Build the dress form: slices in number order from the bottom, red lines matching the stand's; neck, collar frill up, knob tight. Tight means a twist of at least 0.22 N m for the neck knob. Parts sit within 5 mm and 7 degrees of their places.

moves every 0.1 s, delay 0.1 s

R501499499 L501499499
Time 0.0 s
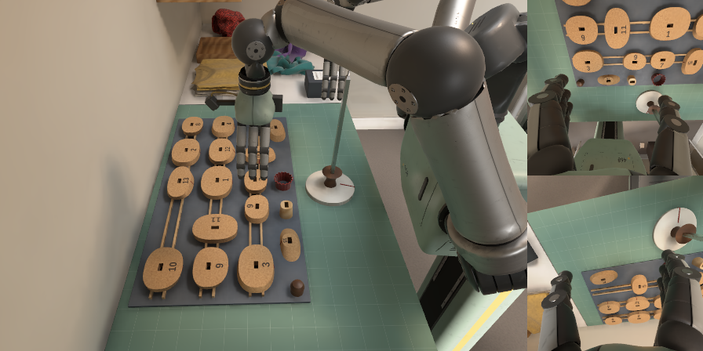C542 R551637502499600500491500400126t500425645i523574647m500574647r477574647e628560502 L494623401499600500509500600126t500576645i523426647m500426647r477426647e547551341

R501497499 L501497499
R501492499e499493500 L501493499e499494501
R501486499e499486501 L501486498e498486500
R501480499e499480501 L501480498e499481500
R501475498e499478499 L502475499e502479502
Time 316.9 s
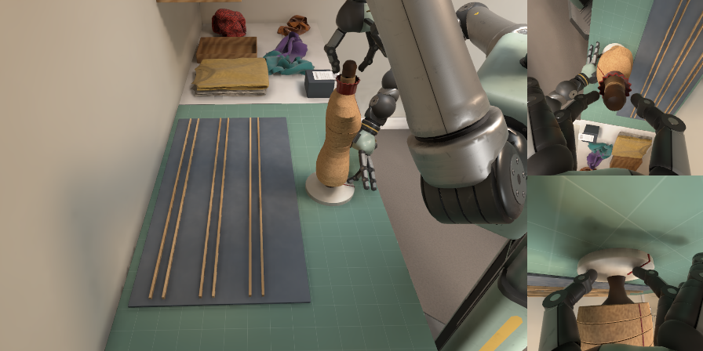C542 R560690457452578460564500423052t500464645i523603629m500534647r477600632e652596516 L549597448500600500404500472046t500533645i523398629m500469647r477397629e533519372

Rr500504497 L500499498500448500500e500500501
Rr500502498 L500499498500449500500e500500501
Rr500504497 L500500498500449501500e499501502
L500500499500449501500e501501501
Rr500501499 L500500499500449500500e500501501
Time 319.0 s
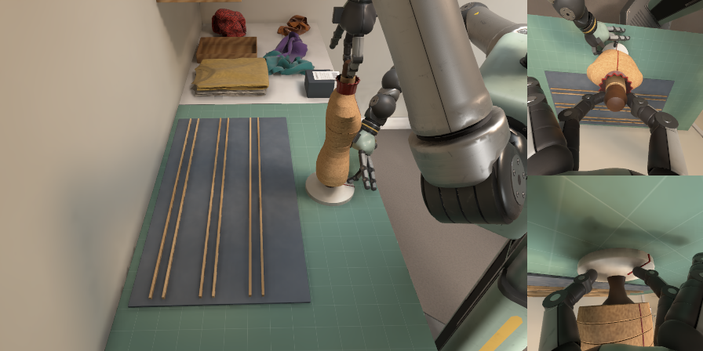C542 R560690457452578460564500423052t500464645i523603629m500534647r477601631e652595516 L549598448500600500494500400025t500523645i523399631m500480647r477399631e535518371

Rt500500501 L500499498500552499500t500472487i500506505m500539478r500506505
L499498498500551500500i500506505m500540477r500506505
L499498498500552500500i500506504r500507505
Rt500499500 L500498498500551500500e516492495
L499498498500552500500i500504502
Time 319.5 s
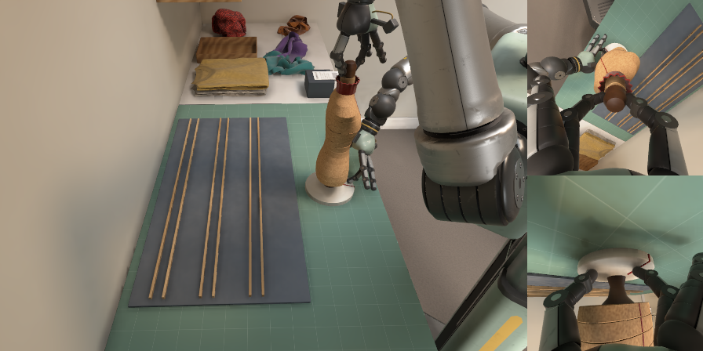C542 R560690457452578460564500423051t500465645i523603629m500534647r477601631e652595516 L549598448500600500414500450023t500522645i523409638m500481646r477408638e541513368

L499498498500551500500i500505503r500503502
Rm500500499 L499498498500551500500i500506503e504498500
L499498498500551500500i500506503e500500501
L499498498500552500500e501500501
Rt500500499 L500498498501552500500i500505502e501500501
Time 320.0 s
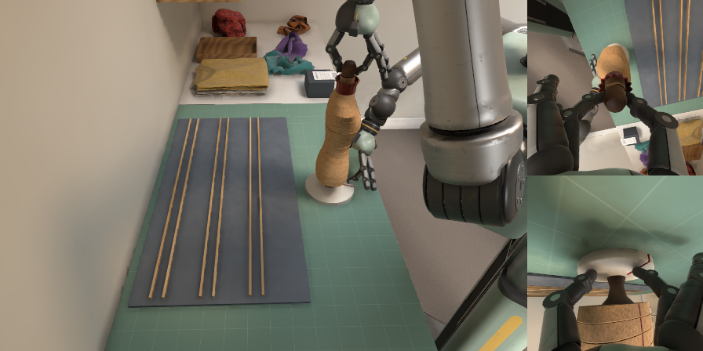C542 R560690457452578460564500423052t500464645i523603629m500533647r477601631e652595516 L549598448500600500406500535023t500522645i523416642m500481646r477413641e545511366

L499498499501552500500e500501501
Rm500500501 L499498499501551500500e502500501
L499498499500551500500e503500501
Rt500501501 L499498499500551500500e501500502
Rm500501501 L499498499501552500500e500500501
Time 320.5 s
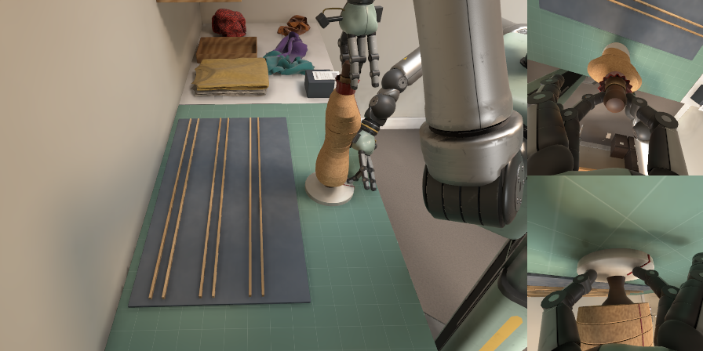C542 R560690457452578460564500423052t500464644i523603629m500533646r477601631e652596516 L549598448500600500486500599023t500522645i523421644m500481646r477413641e546511366

L499498499501552500500e500500500
L499498499501551500500e501500500
L499498499501552500500e500500501
L499498500501552500500e499501501
L499498500501552499500e500500501
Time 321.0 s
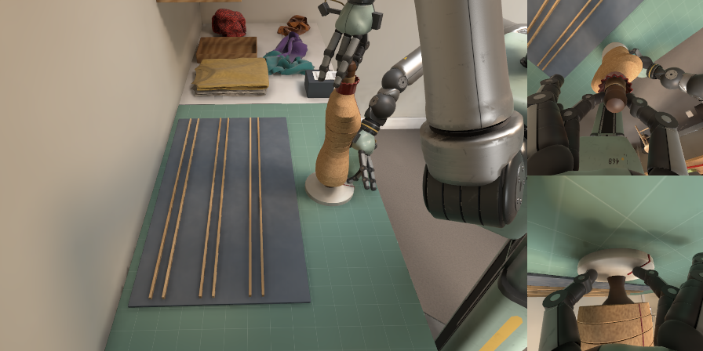C542 R560690457452578460564500423052t500464645i523603629m500534647r477601631e652595516 L549598448500600500575500567023t500522645i523421644m500481646r477413641e546511366

Rm500501500 L500497500500552499500e501500501
L500497500500552500500e500501501
L500498500501552499500
L500497499501549499500
L500497499500530500500
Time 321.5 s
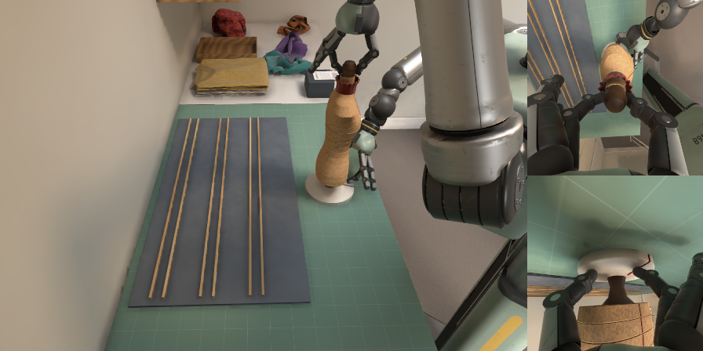C542 R560690457452578461564500423052t500465645i523603629m500534646r477601631e652596516 L549598448500600500597500474023t500522645i523421644m500481646r477413641e547511366

hold
L500497499500501499500
Rm500501501
Lt500479491m500531485
Lt500492498m500512497
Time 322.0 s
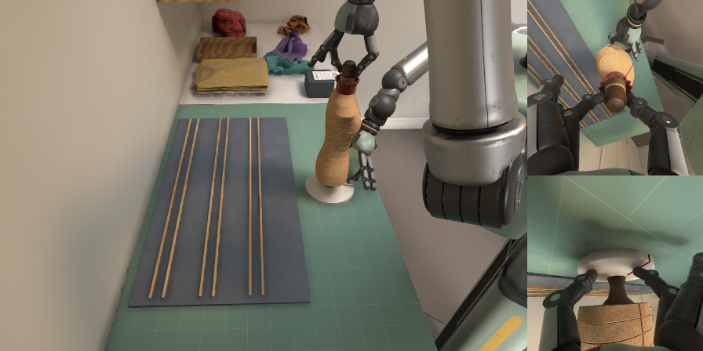C542 R560690457452578461564500423052t500465645i523603629m500534646r477601631e652596516 L549598448499600500586501450023t500522645i523421644m500481646r477413641e549510365

Lt500501500m500500501
Lm500499500
Rt500499500 Lt500500499
Lt500500499m500500499
Lt500502499m500498499
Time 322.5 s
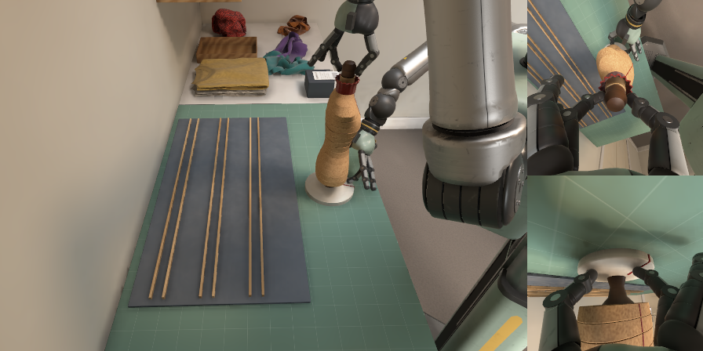C542 R560690457452578460564500423052t500464645i523603629m500534647r477601631e652596516 L549598448500600500587500450029t500525645i523421644m500478647r477413641e549510365

Lt500506499i500492496m500493499r500495497
Lt500510500i500484491m500489499r500492494
Rm500502500 Lt500507500i500484490m500492500
Lt500503500i500485490m500496500r500492494
Li500490493r500491493
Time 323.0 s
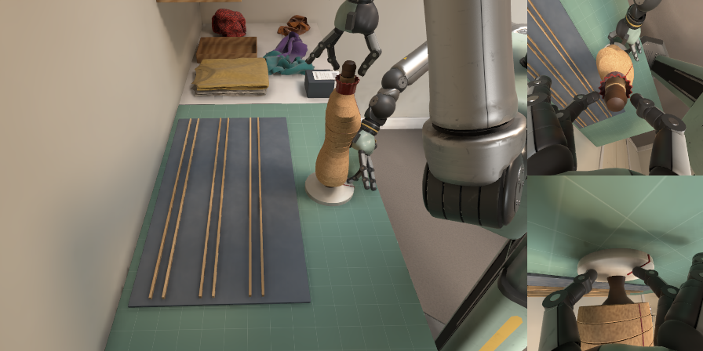C542 R560690457452578460564500423052t500464645i523603629m500534647r477601631e652596516 L549598448500600500587500450046t500533645i523407636m500469646r477406636e549510365

Li500494495r500493494
Li500498498r500496496
L500500499500497500500i500498498r500498498
L500500499500478500500i500497498
L500499499500459500500r500497498
